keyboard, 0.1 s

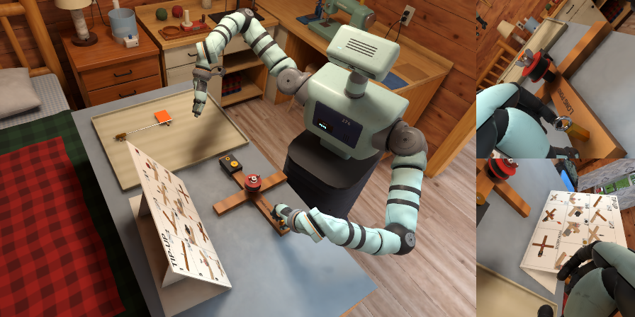R -102 710 863, -34 94 -4, 11 0 -99, 21, tips 14 16 90, 14 63 91, 5 37 62. L 188 869 530, -12 99 9, 56 14 -82, 16, tips 12 -19 105, 13 -60 105, 5 -37 62. Base. Camera 913, 5 74 67, 100 -7 0

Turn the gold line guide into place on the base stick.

L> d1
